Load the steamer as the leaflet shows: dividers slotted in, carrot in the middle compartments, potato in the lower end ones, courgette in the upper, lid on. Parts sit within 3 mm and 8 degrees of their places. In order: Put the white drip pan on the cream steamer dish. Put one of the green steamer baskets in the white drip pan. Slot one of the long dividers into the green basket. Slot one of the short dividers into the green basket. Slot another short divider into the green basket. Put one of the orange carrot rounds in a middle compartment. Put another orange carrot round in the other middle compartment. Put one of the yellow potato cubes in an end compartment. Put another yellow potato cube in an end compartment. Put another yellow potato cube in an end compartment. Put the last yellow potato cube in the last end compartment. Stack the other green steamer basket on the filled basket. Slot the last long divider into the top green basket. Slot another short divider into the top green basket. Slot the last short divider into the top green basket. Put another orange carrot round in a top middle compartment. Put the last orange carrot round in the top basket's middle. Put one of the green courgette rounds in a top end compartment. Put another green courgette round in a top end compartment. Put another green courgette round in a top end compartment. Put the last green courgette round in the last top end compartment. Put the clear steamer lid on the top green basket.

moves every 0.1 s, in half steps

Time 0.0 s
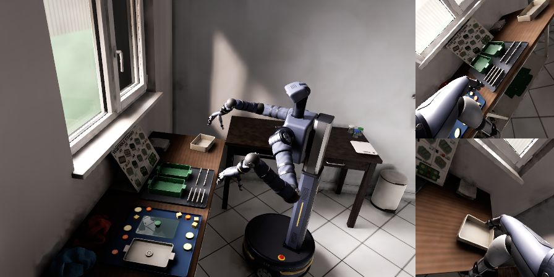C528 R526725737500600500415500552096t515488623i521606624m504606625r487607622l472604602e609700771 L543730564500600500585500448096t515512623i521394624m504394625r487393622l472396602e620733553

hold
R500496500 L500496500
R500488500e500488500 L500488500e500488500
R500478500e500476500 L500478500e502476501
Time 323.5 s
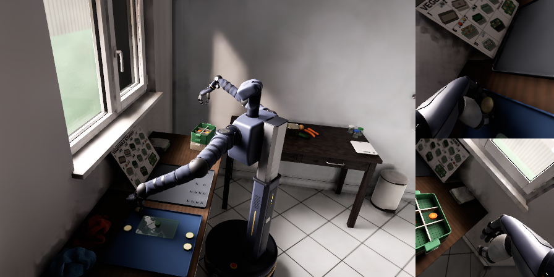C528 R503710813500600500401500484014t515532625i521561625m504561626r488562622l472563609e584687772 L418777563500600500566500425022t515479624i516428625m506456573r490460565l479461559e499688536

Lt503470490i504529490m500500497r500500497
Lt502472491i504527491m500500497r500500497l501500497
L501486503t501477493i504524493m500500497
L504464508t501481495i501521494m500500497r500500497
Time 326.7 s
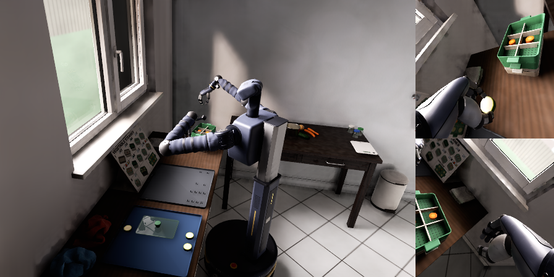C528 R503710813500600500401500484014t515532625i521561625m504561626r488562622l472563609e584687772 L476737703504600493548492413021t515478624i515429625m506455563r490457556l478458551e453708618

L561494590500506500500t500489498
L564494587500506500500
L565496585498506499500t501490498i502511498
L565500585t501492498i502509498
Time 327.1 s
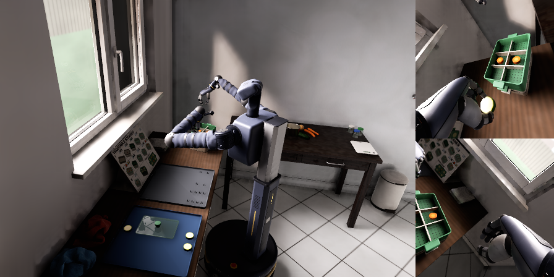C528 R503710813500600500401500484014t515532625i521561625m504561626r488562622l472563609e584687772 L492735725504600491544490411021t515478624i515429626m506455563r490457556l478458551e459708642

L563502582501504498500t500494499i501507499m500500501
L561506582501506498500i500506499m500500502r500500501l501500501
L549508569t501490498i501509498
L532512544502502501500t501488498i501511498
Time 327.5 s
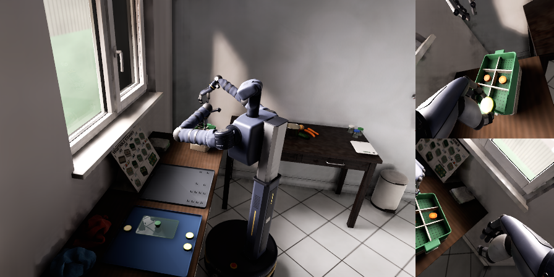C528 R504710813500600500401500484014t515532625i521561625m504561626r488562622l472563609e584687772 L504737743504599490541489409022t515479624i515429626m506455564r490457557l479458552e469707660

L514510521m500500499r500500499e511494516
L506506506t501487498i501512498l500500499e503496505
L502500501t501488498i501512497
Lt500490498i501511497
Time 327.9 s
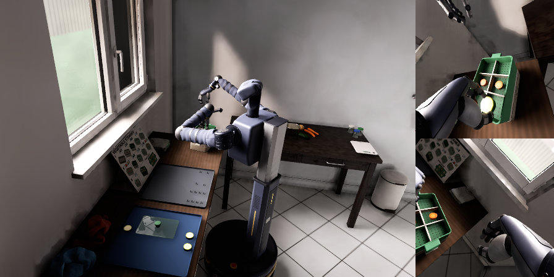C528 R503710813500600500401500484014t515532625i521561625m504561626r488562622l472563609e584687772 L507738746504599491541490409021t515478624i515428626m506455563r490457556l479458551e471707662

Lt500492499i501509498
Lt500493499i501507499l500500501
L500498500t501490498i502510498m500500501r500500501
Lt501489498i502511498
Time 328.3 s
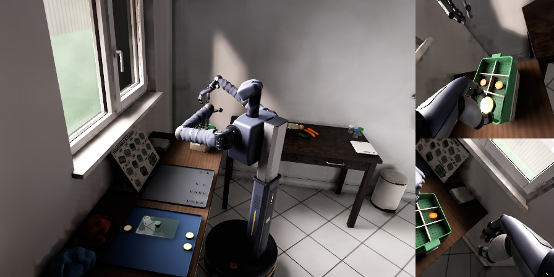C528 R504710813500600500401500484014t515532625i521561625m504561626r488562622l472563609e584687772 L507738746504600491541490409022t514478624i515428625m506455563r490457556l478458551e471707662

Li501511498m500500499r499500500
L500500500498500499500t501489498m500500499l500500499
Lt501488498
hold
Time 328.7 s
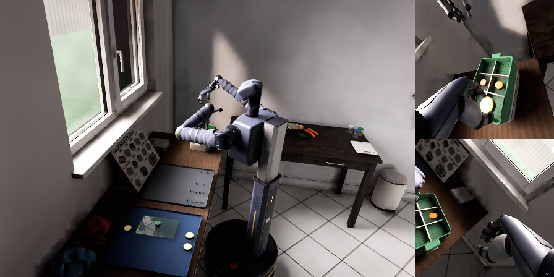C528 R504710813500600500401500484014t515532625i521561625m504561626r488562622l472563609e584687772 L507738746504599490541489409021t515478624i515429625m506455563r489457556l478458551e471707663

L500508500t501490498i502510498r500499499
L499522502t500492498i501509498
L497532503500502500500t500493499i501508499
L499534502m500500501r500500501l501500501
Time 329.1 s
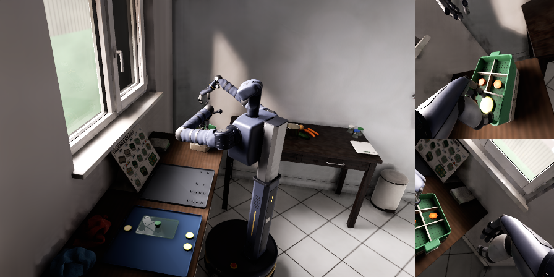C528 R504710813500600500401500484014t515532625i521561625m504561626r488562622l472563609e584687772 L506741746504599490540489409022t515478624i515429625m506455563r490457556l478458551e471709662

L502530501t501488498i501511498
L502524501t501489498l501500500
L500514500t501491498i501509498r500500499
L501508498t500493499i501507499r500501500
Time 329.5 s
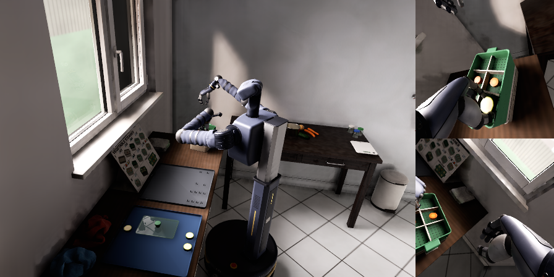C528 R504710813500600500401500484014t515532625i521561625m504561626r488562622l472563609e584687772 L507747747504599490540489409021t515478624i515429626m506455564r490457557l478458551e472712661

Lt500495499i501505499m500500501r500501501l500501501
L500502500t500494499m500501502r500501502l500501502
hold
Lt501492499i501507499
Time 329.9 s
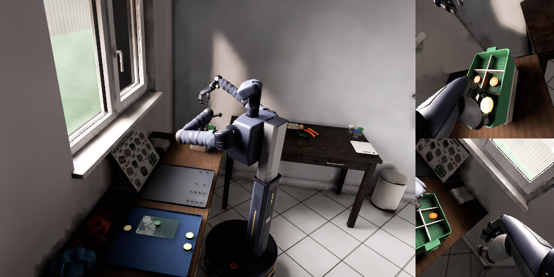C528 R504710813500600500401500484014t515532625i521561625m504561626r488562622l472563609e584687772 L507748747504599490540489409022t514479624i515429625m506456565r490458558l478459552e472712661

Lt501490498i501509498
Lt501489498i502510498m500499499r500499499l501499499
Li501510498m500499498r500499498
L498500499t500495499i500505499m500500499r500500499l500500499
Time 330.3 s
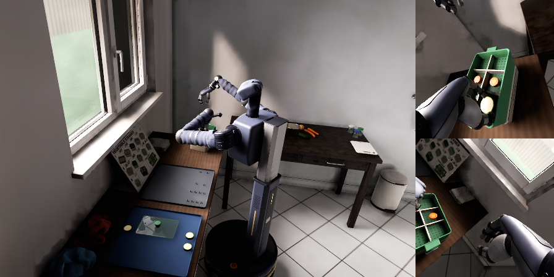C528 R503710813500600500401500484014t515532625i521561625m504561626r488562622l472563609e584687772 L506748747504599490540489409021t515478624i515429625m506455565r490457558l478459552e472712661

Lt500501500i499500500m500501501r500501501l500501501
L500498500t500502500i500498500
Lt500503500i500497500l500500501
Lt500503500i500496500
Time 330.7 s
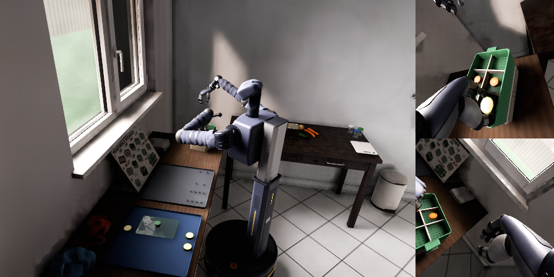C528 R504710813500600500401500484014t515532625i521561625m504561626r488562622l472563609e584687772 L506748747504599490540489409025t514481624i515427625m506456566r490458559l478460553e472712661

Lt500503500i500496500
hold
Li501497500
Li501497500
L500498500
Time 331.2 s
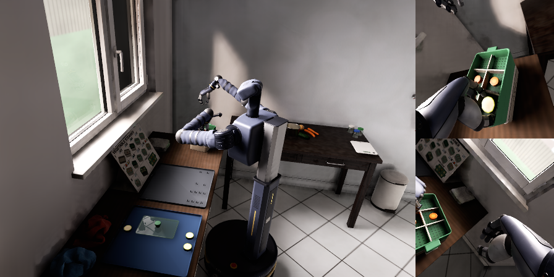C528 R503710813500600500401500484014t515532625i521561625m504561626r488562622l472563609e584687772 L506748747504599490540489409028t514483624i515424625m506456566r490458559l478459553e472712661

L501484498
L502462501t500501500
L495452490m500500502r500500502l500500501
L478452470500504500500i499501500m500500505r500501504
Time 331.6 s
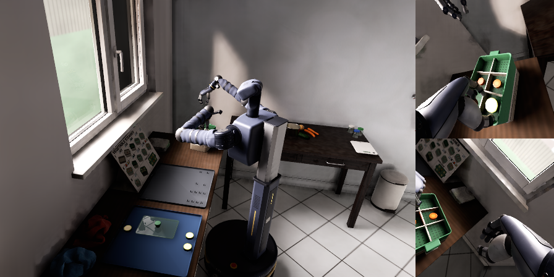C528 R504710813500600500401500484014t515532625i521561625m504561626r488562622l472563609e584687772 L506741746504599490540489409030t515484624i515422625m506456566r490458559l478459553e471709661

L461466445502506501500m500500506r500501505l501502503
L445488425502508501500m500500506r500501505l501502503e448498422
L436502413501510498500i500501500r500501503l501501503e446504402
L432504412501510498500r500500502l501501502e451504393
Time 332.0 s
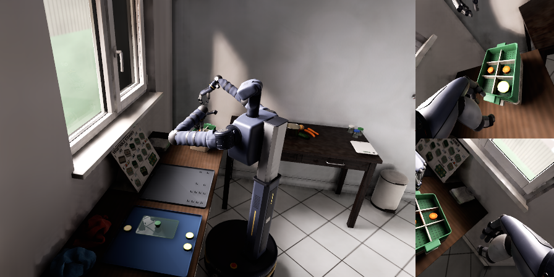C528 R503710813500600500401500484014t515532625i521561625m504561626r488562622l472563609e584686772 L495737731503600491534491407029t515484624i515423625m506457573r490460565l478461557e460708645

L432504412500510500500m500500501l501500502
L435502411500510500500t500499500r500500501
L437502410500510500500
L435504409500510500500l500500501
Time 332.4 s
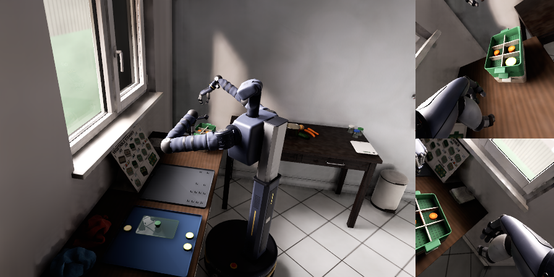C528 R504710813500600500401500484014t515532625i521561625m504561626r488562622l472563609e584687772 L481737711503600492527492404029t515483624i515423625m506457574r490460566l479461558e453709620

L435506409500510500500
L437504410500508500500
L439502412500508500500
L439504412500510500500
